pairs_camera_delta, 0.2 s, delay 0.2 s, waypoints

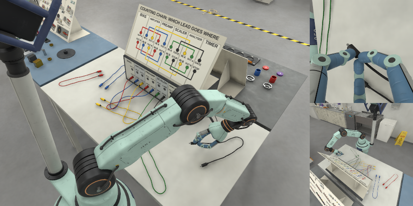R 211 190 1008, -67 55 49, 74 44 51, 7, tips 0 -20 147, 7 -1 141, -7 -1 141. Base. Camera 925, 0 -69 -72

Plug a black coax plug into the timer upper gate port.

position x=-30 y=-43 z=+13 rotation rx=-1.1 ry=+20.9 rz=+21.0 grip=+6 thumb thumb_x=+0 thumb_y=+1 thumb_z=+0 index index_x=-18 index_y=-3 index_z=-12 middle middle_x=+18 middle_y=-3 middle_z=-12 | base forward=+0 left=+0 turn_left=+0.0
